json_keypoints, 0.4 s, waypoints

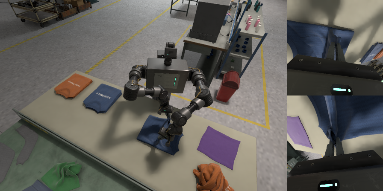R 388 38 961, 14 35 -93, -33 -87 -38, 8. L 591 -39 962, -17 -39 -91, -32 -85 42, 6. Base. Camera 1170 -142 2016, -69 -4 -72, -7 100 2
{"right": {"points": [371.6, -3.9, 1072.4, 393.0, 49.9, 966.3, 383.9, 25.9, 956.0]}, "left": {"points": [611.5, 7.7, 1070.4, 587.0, -50.1, 967.3, 595.4, -27.9, 956.2]}, "base": [0.0, 0.0, 0.000]}

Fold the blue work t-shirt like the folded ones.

{"right": {"points": [381.9, 24.8, 1052.3, 400.0, 69.9, 941.7, 390.6, 45.3, 933.6]}, "left": {"points": [618.2, 27.4, 1045.9, 594.8, -30.6, 942.8, 602.6, -8.7, 931.8]}}
